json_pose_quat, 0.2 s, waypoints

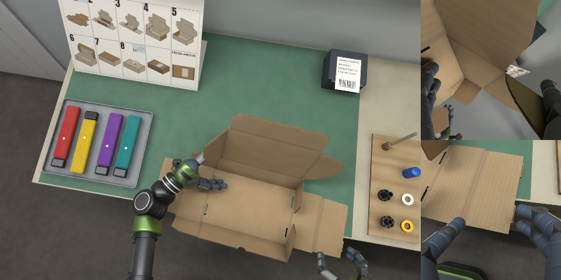R 493 -246 800, 65 17 -74, 24 -97 -1, 66, tips 0 -43 146, 12 40 147, -12 41 147. L 684 116 836, 47 -80 -37, 69 8 72, 126, tips 0 75 145, 12 -74 147, -12 -74 147. Base. Camera 509 127 1760, 25 4 -97, 18 -98 1
{"right": {"position": [0.493, -0.246, 0.800], "rotation": [0.049, -0.927, -0.113, -0.355], "gripper": 0.066, "thumb": [0.000, -0.043, 0.146], "index": [0.012, 0.040, 0.147], "middle": [-0.012, 0.041, 0.147]}, "left": {"position": [0.684, 0.116, 0.836], "rotation": [0.561, 0.678, 0.473, -0.046], "gripper": 0.126, "thumb": [0.000, 0.075, 0.145], "index": [0.012, -0.074, 0.147], "middle": [-0.012, -0.074, 0.147]}, "base": [0.000, 0.000, 0.000]}

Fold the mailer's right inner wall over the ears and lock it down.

{"right": {"position": [0.480, -0.259, 0.786], "rotation": [0.072, -0.891, -0.146, -0.424], "gripper": 0.062, "thumb": [0.000, -0.041, 0.146], "index": [0.012, 0.039, 0.147], "middle": [-0.012, 0.038, 0.147]}, "left": {"position": [0.684, 0.116, 0.834], "rotation": [0.562, 0.679, 0.471, -0.041], "index": [0.012, -0.078, 0.145]}}
